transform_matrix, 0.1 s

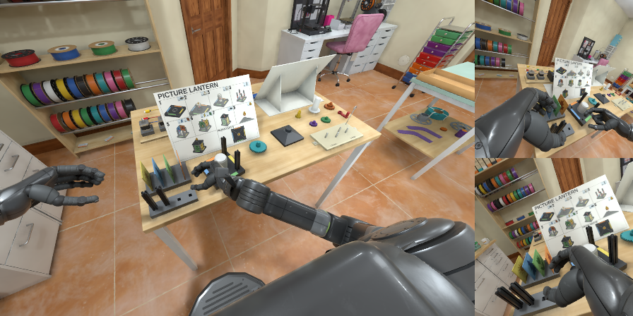R 416 -30 996, 34 79 -51, 92 -39 3, 35, tips 15 21 124, 24 72 126, 7 72 126, -10 40 66, -22 39 59. L 401 196 1111, -7 -82 -57, -100 9 0, 50, tips 15 -14 124, 21 -79 126, 4 -79 125, -12 -80 122, -28 -82 109. Base. Head -23 48. Camera 63 -29 1466, 62 -26 -75, -38 -92 0
right matrix: 0.178 0.922 0.344 0.416 0.484 -0.386 0.785 -0.030 0.857 0.026 -0.515 0.996; gripper: 0.035; thumb: 0.015 0.021 0.124; index: 0.024 0.072 0.126; middle: 0.007 0.072 0.126; ring: -0.010 0.040 0.066; little: -0.022 0.039 0.059
left matrix: -0.053 -0.996 -0.074 0.401 -0.567 0.091 -0.819 0.196 0.822 -0.001 -0.569 1.111; gripper: 0.050; thumb: 0.015 -0.014 0.124; index: 0.021 -0.079 0.126; middle: 0.004 -0.079 0.125; ring: -0.012 -0.080 0.122; little: -0.028 -0.082 0.109
base: 0.000 0.000 0.000
head: -0.393 0.840

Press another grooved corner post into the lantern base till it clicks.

right matrix: 0.049 0.991 0.128 0.432 0.521 -0.134 0.843 0.021 0.852 0.025 -0.523 0.997; thumb: 0.015 0.022 0.125; index: 0.024 0.071 0.125; ring: -0.010 0.041 0.065; little: -0.021 0.039 0.059
left matrix: -0.052 -0.996 -0.075 0.401 -0.567 0.091 -0.819 0.197 0.822 0.000 -0.570 1.111; middle: 0.004 -0.080 0.125; little: -0.028 -0.083 0.109
